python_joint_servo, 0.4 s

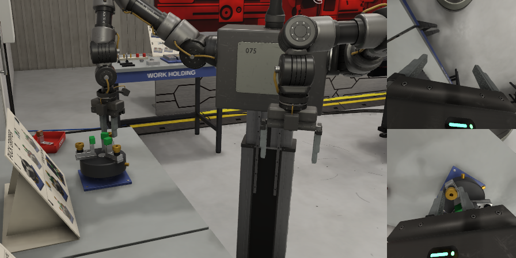R joints -8 130 -49 136 -23 -2 130, 213 -540 142, 0 0 -100, 21 98 0, 33. L joints 111 11 -100 90 -84 20 169, 534 87 256, 0 0 -100, 0 100 0, 110. Torso joints 797. Base. Camera 1514 97 651, -92 -23 -33, -25 97 1
right.servo_j([-0.143, 2.269, -0.849, 2.370, -0.406, -0.029, 2.276])
right.gripper.move(0.033)
left.servo_j([1.933, 0.187, -1.751, 1.572, -1.460, 0.356, 2.943])
left.gripper.move(0.110)
torso.move(0.797)
base.move(0.000, 0.000, 0.000)

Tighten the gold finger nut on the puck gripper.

right.servo_j([-0.113, 2.256, -0.843, 2.370, -0.445, -0.025, 1.252])
left.servo_j([1.934, 0.186, -1.751, 1.572, -1.461, 0.357, 2.943])
